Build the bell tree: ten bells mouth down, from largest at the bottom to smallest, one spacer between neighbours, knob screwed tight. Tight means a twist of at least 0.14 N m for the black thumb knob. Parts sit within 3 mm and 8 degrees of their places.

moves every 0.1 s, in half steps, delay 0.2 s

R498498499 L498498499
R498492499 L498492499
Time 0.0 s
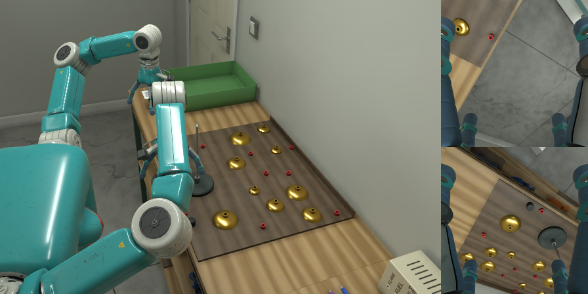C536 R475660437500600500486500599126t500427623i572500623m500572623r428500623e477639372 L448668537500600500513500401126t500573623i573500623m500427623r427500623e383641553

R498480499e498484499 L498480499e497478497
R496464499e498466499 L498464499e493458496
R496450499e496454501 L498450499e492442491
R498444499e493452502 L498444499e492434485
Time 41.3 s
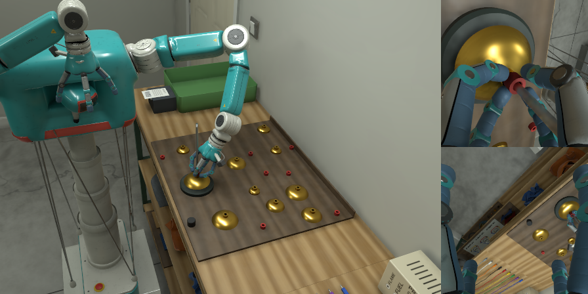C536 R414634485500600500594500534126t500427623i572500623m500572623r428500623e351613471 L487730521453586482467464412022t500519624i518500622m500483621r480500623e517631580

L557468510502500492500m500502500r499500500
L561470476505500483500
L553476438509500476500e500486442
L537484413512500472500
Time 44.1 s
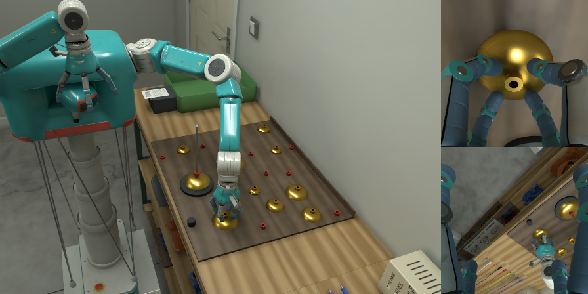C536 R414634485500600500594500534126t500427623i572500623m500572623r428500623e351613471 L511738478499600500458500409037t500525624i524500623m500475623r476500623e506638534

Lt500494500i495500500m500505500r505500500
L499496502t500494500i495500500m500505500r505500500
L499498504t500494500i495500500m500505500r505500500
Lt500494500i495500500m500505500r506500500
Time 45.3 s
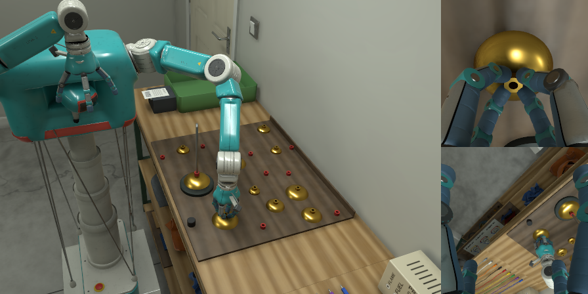C536 R414634485500600500594500534126t500427623i572500623m500572623r428500623e351613471 L511738479499600500459500409012t500511623i513500623m500486623r487500623e506639535

L494438507m500513493
L490420514
L484408527
L478402535
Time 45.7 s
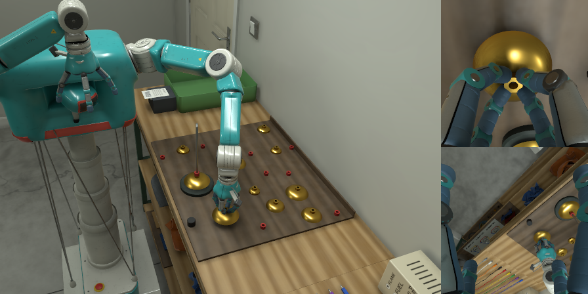C536 R414634485500600500594500534126t500427623i572500623m500572623r428500623e351613471 L511731479499600500459500409012t500511624i513500623m500486623r488500623e507633537

L476402539
L480402542
L478402542
L476402539
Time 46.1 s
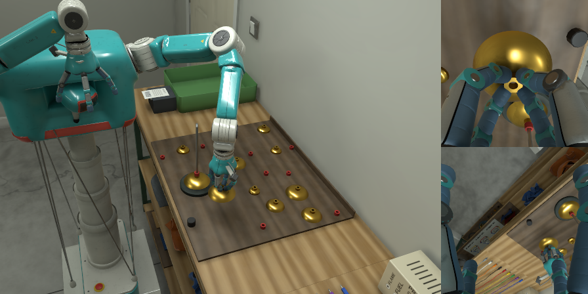C536 R414634485500600500594500534126t500427623i572500623m500572623r428500623e351613471 L507711485500600500458499409012t500511624i513500623m500486623r488500623e509620548

L475400539
L474400540
L473402544
L472404548
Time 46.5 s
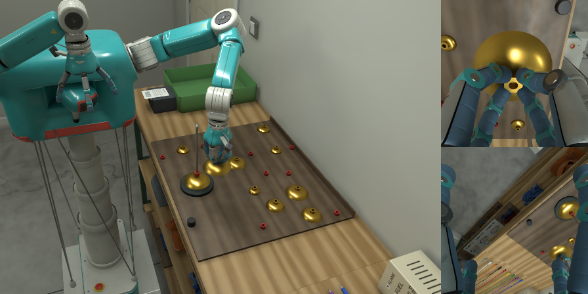C536 R414634485500600500594500534126t500427623i572500623m500572623r428500623e351613471 L502690494500600500458499409012t500511624i513500623m500486623r488500623e510611562

L468410553
L466422561
L461452570
L456484575
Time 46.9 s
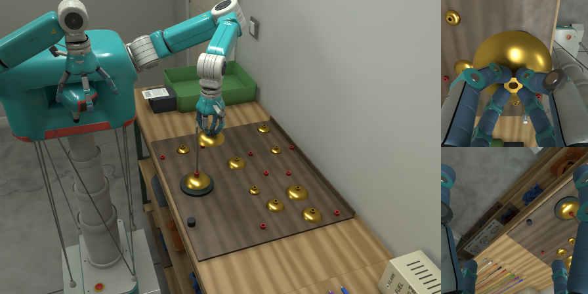C536 R414634485500600500594500534126t500427623i572500623m500572623r428500623e351613471 L496670504500600499458499409012t500511624i513500623m500486623r488500623e509608575

L465514559
L478532535
L489534516
L496526507
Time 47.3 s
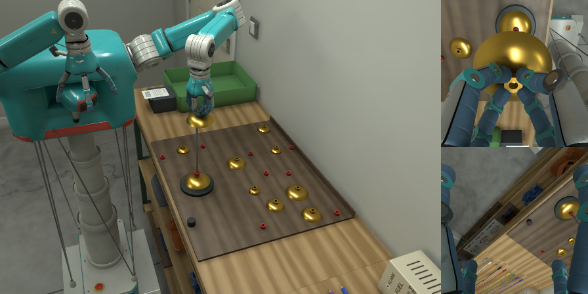C536 R414634485500600500594500534126t500427623i572500623m500572623r428500623e351613471 L488666518500600499458499409012t500511624i513500623m500486623r488500623e511611587

L497512503
hold
hold
hold
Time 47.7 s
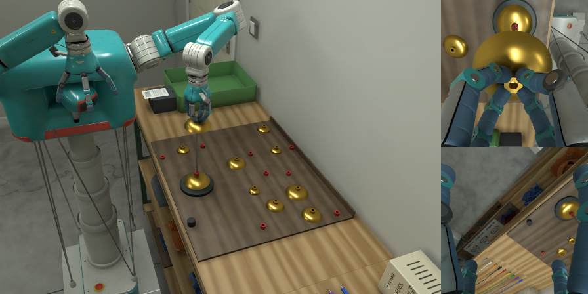C536 R414634485500600500594500534126t500427623i572500623m500572623r428500623e351613471 L486673520499600500458500409012t500511624i513500623m500486623r488500623e511613588

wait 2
L499498502
L498502501
L496504501
L498504501
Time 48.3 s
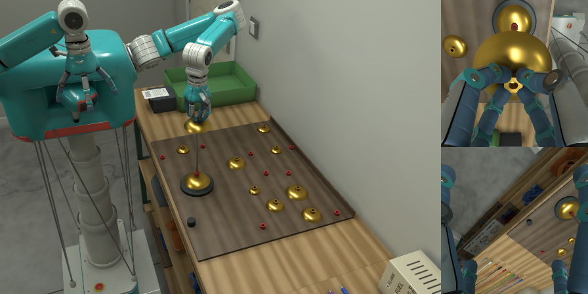C536 R414634485500600500594500534126t500427623i572500623m500572623r428500623e351613471 L486673520499600500458500409012t500511624i513500623m500486623r488500623e511613588

L498506501
L498508501
L499506502
hold
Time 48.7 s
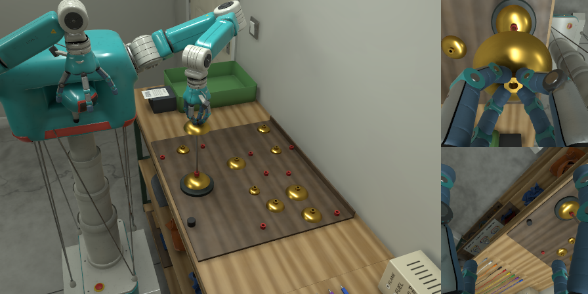C536 R414634485500600500594500534126t500427623i572500623m500572623r428500623e351613471 L486675520499600500458500409012t500511624i513500623m500486623r488500623e511613588

hold
hold
L499504502495500511500
L501516502489500524500
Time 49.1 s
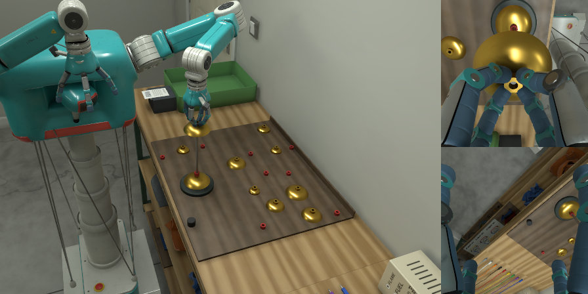C536 R414634485500600500594500534126t500427623i572500623m500572623r428500623e351613471 L486676520499600500458500409012t500511624i513500623m500486623r488500623e511613588

L505524505487500532500
L505526505489500532500
L501530504489500532500
L501538504489500532500m500512494
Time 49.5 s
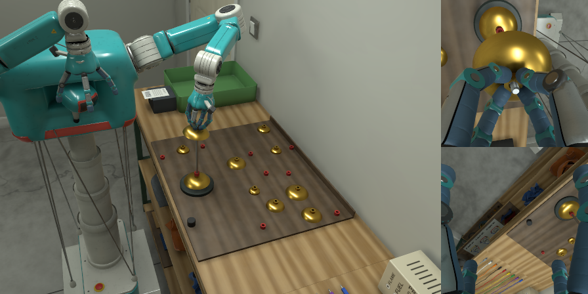C536 R414634485500600500594500534126t500427623i572500623m500572623r428500623e351613471 L486681520482598493460486410012t500511624i513500623m500486623r488500623e512618593

L501548504489500532500t500489494m500511496
L501558504489500530500
L501566502494500521500i489500495m500509497r515500491
L499564502i489500494m500511495r510500494
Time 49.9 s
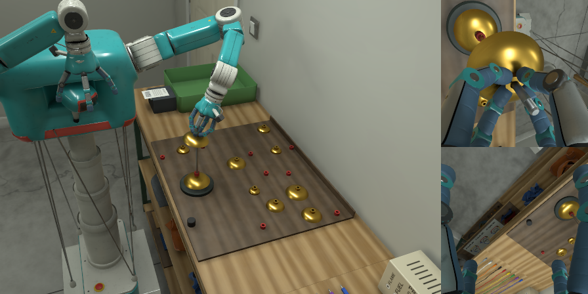C536 R414634485500600500594500534126t500427623i572500623m500572623r428500623e351613471 L487688521460590484465469411011t500511624i512500622m500487622r488500623e512622599

L499566504
L499566504
L499570502t500493496i490500495r512500494
L500572500
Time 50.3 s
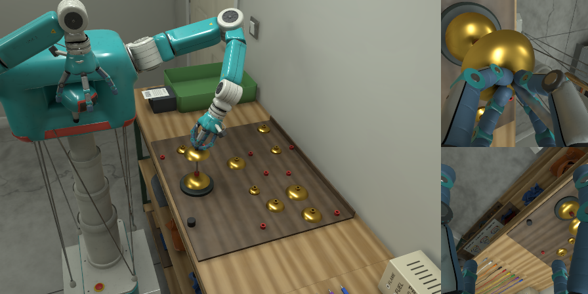C536 R414634485500600500594500534126t500427623i572500623m500572623r428500623e351613471 L487702520454587482467465412008t500509622i511500622m500487622r489500622e513623596

L500572500e513522462
L499566502r514500492
L498554501
L498540501
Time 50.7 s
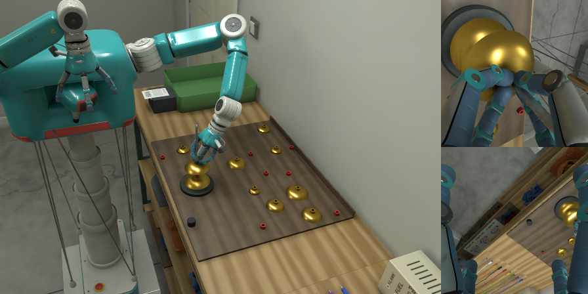C536 R414634485500600500594500534126t500427623i572500623m500572623r428500623e351613471 L487717520454587483467465412007t500508622i510500621m500488622r488500623e515625588

L498526501
L498516501
Li492500496m499510495r514499492
Lm499510495r514499492
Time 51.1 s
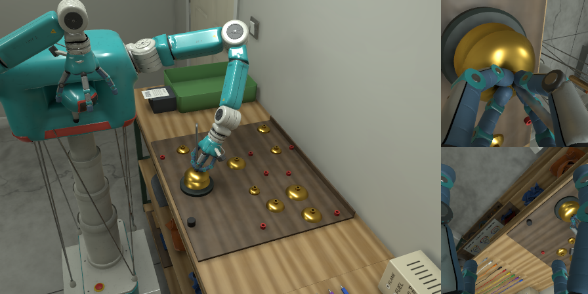C536 R414634485500600500594500534126t500427623i572500623m500572623r428500623e351613471 L487724520454587483467465412007t500508622i510500621m500488622r488500622e517629583

Lm499510495r514499492
Lm498510495r514499492
Lt500495498i494500498m499508497r511499494
Lt500498499i498500499m500503499r504500498
L498500501t500501500i501500500m500499500r499500500
Lt500502500i502500500m500498500r498500500
